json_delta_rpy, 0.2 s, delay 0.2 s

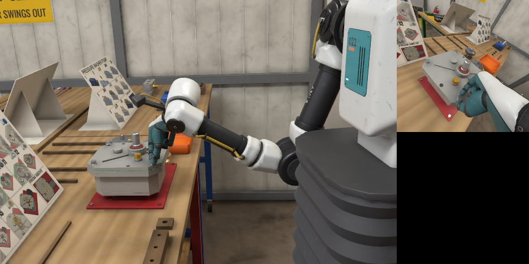R 453 -343 1018, 26 6 -96, 22 -97 0, 6, tips 15 32 124, 15 63 125, 6 43 74, -10 40 66, -21 39 59. Base. Camera 414 702 1442, -8 -94 -32, -99 10 -4

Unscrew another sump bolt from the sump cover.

{"arm": {"position": {"x": -0.1, "y": 0.0, "z": 0.4}, "rotation": {"roll": -0.2, "pitch": 0.2, "yaw": 1.1}, "grip": 0.00, "thumb": {"thumb_x": 0.0, "thumb_y": 0.9, "thumb_z": 0.0}, "index": {"index_x": -0.4, "index_y": 1.4, "index_z": -0.4}}}
